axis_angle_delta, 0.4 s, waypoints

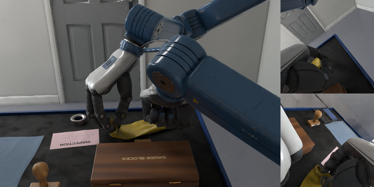R 763 156 36, -6 3 -100, 91 41 -5, 0, tips 22 62 173, 30 81 177, 6 78 176, -18 78 173, -39 80 155. L 611 243 33, 0 -2 -100, -2 100 -2, 0, tips 47 -111 134, 41 -156 173, 8 -57 90, -14 -54 83, -31 -53 77. Camera 702 853 453, -1 -90 -43, -100 3 -2

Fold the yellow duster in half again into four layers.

right position: -0.4 -0.2 1.4; rotation: -0.62 0.69 0.37 0.2; thumb: 0.1 1.2 -0.5; index: -0.1 -1.0 -0.4; middle: 0.0 0.0 0.0; ring: 0.0 0.0 0.0; little: 0.0 0.0 0.0
left position: 0.0 0.0 0.0; thumb: 0.0 0.0 0.0; index: 0.0 0.0 0.0; middle: 0.0 0.0 0.0; ring: 0.1 0.0 0.0; little: 0.0 0.0 0.0
